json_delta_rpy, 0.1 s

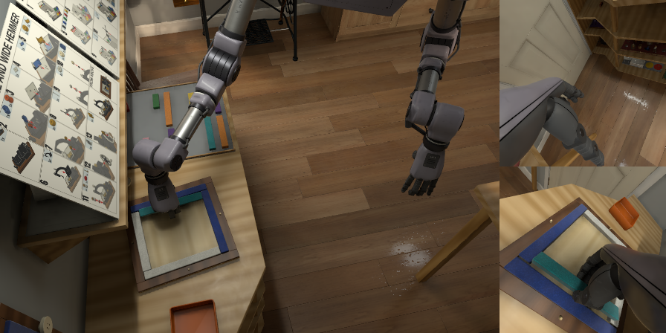R 514 -379 842, -22 -24 -94, 72 62 -33, 21, tips 15 29 125, 22 65 125, 5 64 126, -12 41 60, -27 38 55. L 224 299 915, -38 0 -92, -92 -1 38, 96, tips 15 12 123, 26 -105 124, 5 -106 125, -16 -106 122, -40 -102 103. Base. Camera 976 65 1881, -53 -20 -82, -32 95 -3

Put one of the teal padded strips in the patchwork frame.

{"right": {"position": {"x": 0.0, "y": -0.7, "z": -2.8}, "rotation": {"roll": 1.1, "pitch": 0.8, "yaw": 0.0}, "grip": 0.06}}
